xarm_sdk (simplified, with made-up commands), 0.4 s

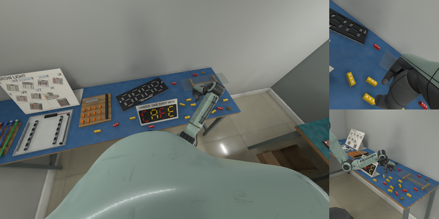R 537 -387 104, 0 0 -100, 100 -6 0, 17, tips 20 30 149, 20 80 150, 8 53 89, -14 49 80. Base. Camera 95 -18 799, 50 -14 -86, -26 -96 0
arm.set_servo_cartesian([537.4, -387.3, 104.4, -179.8, -0.2, 86.5])
arm.set_gripper_position(127)
arm.move_thumb(19.8, 29.9, 148.5)
arm.move_index(20.5, 79.7, 150.0)
arm.move_middle(8.0, 52.8, 88.9)
arm.move_ring(-13.7, 48.6, 79.7)
base.move(0.0, 0.0, 0.0)

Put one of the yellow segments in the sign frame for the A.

arm.set_servo_cartesian([531.3, -386.9, 66.9, -179.9, 0.2, 85.7])
arm.set_gripper_position(118)
arm.move_thumb(19.7, 31.8, 148.0)
arm.move_index(20.4, 80.9, 150.0)
arm.move_middle(7.9, 53.0, 89.2)
arm.move_ring(-12.7, 48.4, 79.9)
